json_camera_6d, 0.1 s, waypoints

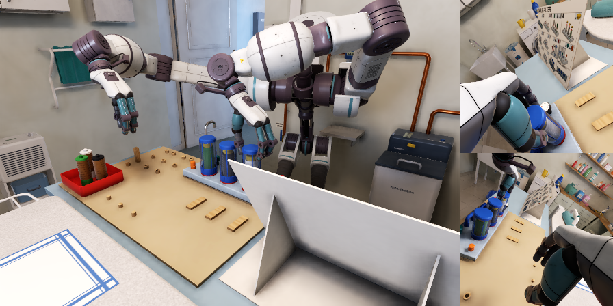R -324 -88 877, 3 92 38, 63 28 -72, 55, tips 21 21 153, 30 96 155, 6 95 155. L 61 -4 830, 3 92 38, -76 -23 61, 47, tips 22 -25 153, 30 -92 154, 5 -91 154. Base. Camera 479, -2 -92 -38
{"right": {"position": [-0.324, -0.088, 0.877], "rotation": [0.773, -0.260, 0.578, 0.633, 0.280, -0.721], "gripper": 0.055, "thumb": [0.021, 0.021, 0.153], "index": [0.030, 0.096, 0.155], "middle": [0.006, 0.095, 0.155]}, "left": {"position": [0.061, -0.004, 0.830], "rotation": [-0.653, 0.307, -0.692, -0.757, -0.232, 0.611], "gripper": 0.047, "thumb": [0.022, -0.025, 0.153], "index": [0.030, -0.092, 0.154], "middle": [0.005, -0.091, 0.154]}, "base": [0.000, 0.000, 0.000]}

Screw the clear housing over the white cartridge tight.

{"right": {"position": [-0.323, -0.088, 0.877], "rotation": [0.778, -0.256, 0.574, 0.628, 0.285, -0.724], "gripper": 0.055, "thumb": [0.021, 0.020, 0.153], "index": [0.030, 0.096, 0.155], "middle": [0.006, 0.095, 0.155]}, "left": {"position": [0.062, -0.004, 0.829], "rotation": [-0.828, 0.228, -0.513, -0.561, -0.306, 0.770], "gripper": 0.032, "thumb": [0.024, -0.052, 0.147], "index": [0.029, -0.074, 0.151], "middle": [0.006, -0.083, 0.152]}, "base": [0.001, 0.000, 0.000]}
